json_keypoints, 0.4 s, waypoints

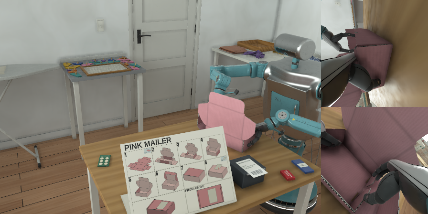R 625 -94 81, -6 -1 -100, 92 39 -6, 55, tips 15 11 124, 21 84 125, 4 80 124. L 601 128 30, 71 19 -68, -26 97 -1, 11, tips 13 -35 123, 21 -62 125, 4 -61 124. Base. Camera 1643 997 801, -47 -78 -41, -86 51 1
{"right": {"points": [632.7, -93.1, 201.0, 590.8, -109.2, 83.6, 659.9, -79.5, 79.0], "thumb": [14.5, 11.5, 123.9], "index": [21.1, 83.8, 125.4], "middle": [4.3, 80.0, 124.3]}, "left": {"points": [515.4, 105.1, 111.7, 596.5, 142.5, 30.2, 604.6, 112.8, 30.4], "thumb": [13.4, -35.3, 122.6], "index": [20.8, -61.6, 124.9], "middle": [4.0, -60.7, 124.2]}, "base": [0.0, 0.0, 0.000]}

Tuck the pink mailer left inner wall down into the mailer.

{"right": {"points": [634.1, -93.3, 192.9, 589.2, -110.6, 76.0, 661.8, -79.3, 70.4], "thumb": [15.0, 9.4, 124.1], "index": [21.0, 83.9, 125.4], "middle": [4.2, 83.8, 125.5]}, "left": {"points": [515.5, 106.1, 90.9, 597.5, 138.9, 9.0, 602.8, 119.1, 9.0], "thumb": [17.2, -52.5, 116.5], "index": [20.3, -48.8, 119.7], "middle": [4.0, -55.7, 122.2]}, "base": [-0.1, 0.0, 0.000]}
